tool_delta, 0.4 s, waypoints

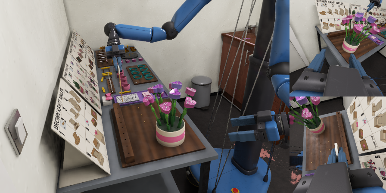R -157 397 1026, 15 75 -64, -97 0 -23, 10. L 266 455 577, -86 36 37, 40 0 92, 73. Base. Camera 660, -3 48 88, 100 6 0

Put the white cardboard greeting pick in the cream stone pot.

R595384537501500500498 L500500500 B500500500
